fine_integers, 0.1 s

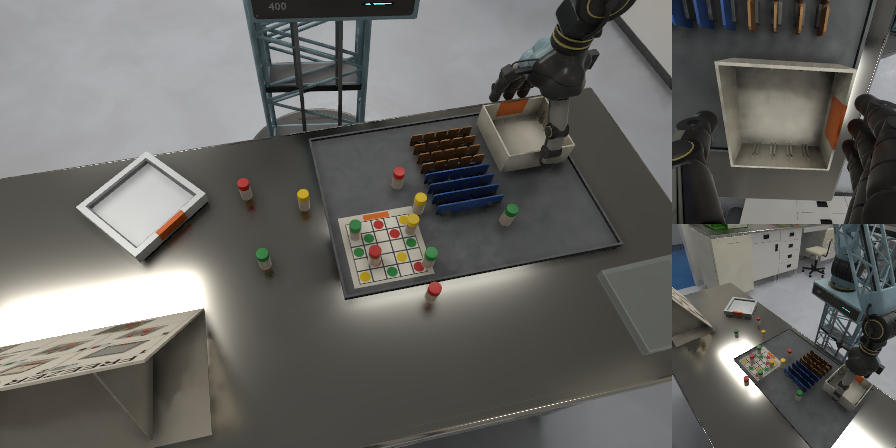R 426 423 937, 0 0 -100, -99 -17 0, 151, tips 0 -88 176, 30 86 178, 0 86 178, -30 86 178. Camera 1022 31 1583, -51 2 -86, 4 100 0
42636,42253,93731,23999,-20273,-17,15124,0,-8834,17584,3034,8621,17821,0,8620,17822,-3034,8620,17822

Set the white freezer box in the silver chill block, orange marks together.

42528,42276,93167,24016,-20293,-10,15166,0,-8925,17608,3034,8627,17815,0,8627,17815,-3034,8627,17815
